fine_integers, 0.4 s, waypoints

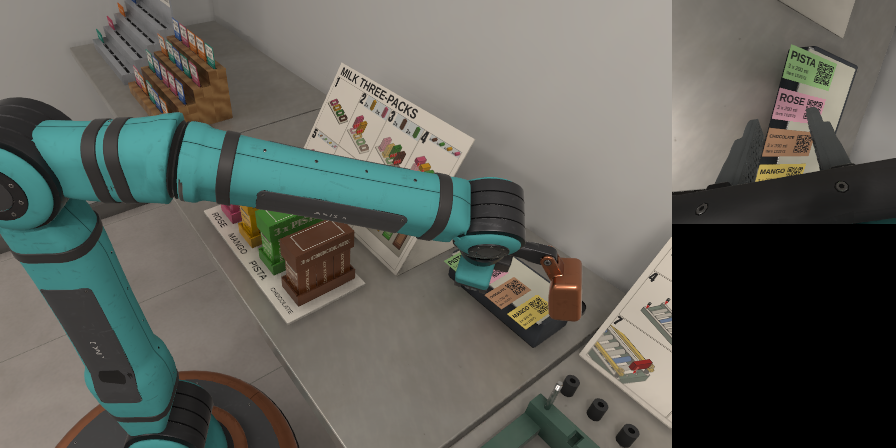R 578 -211 126, 41 27 -87, 72 48 50, 42. Base. Camera 80 -555 694, 42 64 -64, 84 -54 0
57816,-21128,12592,13355,24866,6590,4244,0,0,0

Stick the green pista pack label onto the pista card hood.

56977,-16921,11083,14978,18972,9287,4244,9,-15,1
